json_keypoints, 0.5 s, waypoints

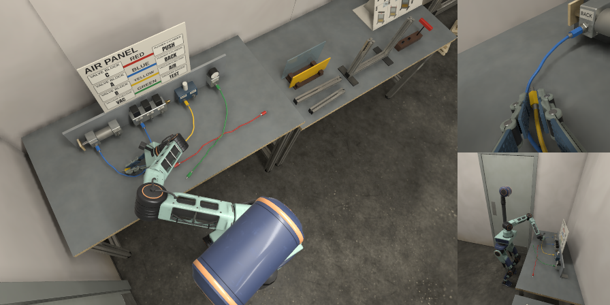R 540 310 44, 26 77 -59, 94 -33 -1, 14. Base. Camera -42 223 1376, 30 -23 -93, -52 -85 4
{"arm": {"points": [508.4, 218.5, 114.0, 523.6, 316.1, 43.8, 556.1, 304.7, 43.4]}, "base": [0.0, 0.0, 0.000]}

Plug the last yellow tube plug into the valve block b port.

{"arm": {"points": [502.1, 183.1, 157.4, 554.5, 266.5, 88.0, 570.2, 254.0, 87.8]}}
